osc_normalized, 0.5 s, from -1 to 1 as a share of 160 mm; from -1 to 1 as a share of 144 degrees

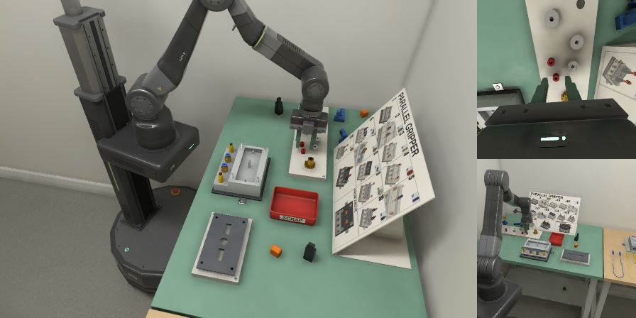R 588 118 53, 0 0 -100, 97 25 0, 33. Base. Camera 773 -735 774, -33 65 -68, 89 45 -1

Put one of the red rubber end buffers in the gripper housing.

[-0.001, -0.023, -0.061, 0.000, 0.000, 0.000, 0.39, 0.000, 0.000, 0.000]
